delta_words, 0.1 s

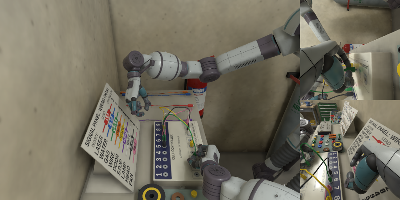R -42 585 755, 41 88 -23, -49 0 -87, 8, tips 24 38 133, 26 79 136, 9 54 93. L 163 695 601, -51 56 65, -70 18 -70, 0, tips 23 -43 133, 28 -71 136, 9 -56 79. Base. Camera 761, -2 56 83, 100 3 0

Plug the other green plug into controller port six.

R away 1t500500500i500500500m500500500 L left 1 down 3 away 1 close 1t503483492i502518490m500500500 B500500500
